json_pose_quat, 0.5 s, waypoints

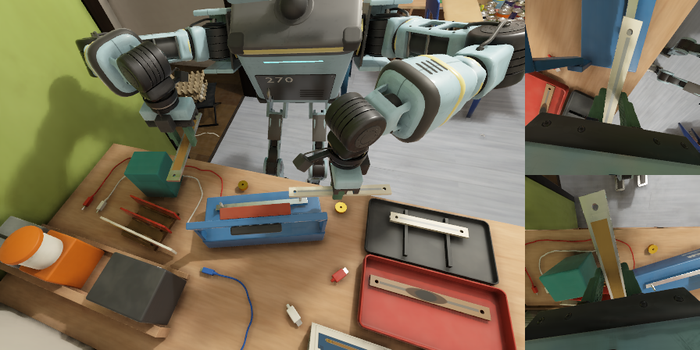R 456 -255 173, 0 0 -100, -5 100 0, 31. L 544 127 127, 0 0 -100, -99 -11 0, 23. Camera 841 56 624, -54 -17 -82, -14 98 -11
{"right": {"position": [0.456, -0.255, 0.173], "rotation": [0.000, 0.026, -1.000, 0.002], "gripper": 0.031}, "left": {"position": [0.544, 0.127, 0.127], "rotation": [0.001, -0.746, 0.666, 0.002], "gripper": 0.023}}

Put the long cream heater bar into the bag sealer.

{"right": {"rotation": [-0.001, 0.026, -1.000, -0.001], "gripper": 0.020}, "left": {"position": [0.557, -0.025, 0.123], "rotation": [0.002, -0.766, 0.642, 0.001], "gripper": 0.012}}
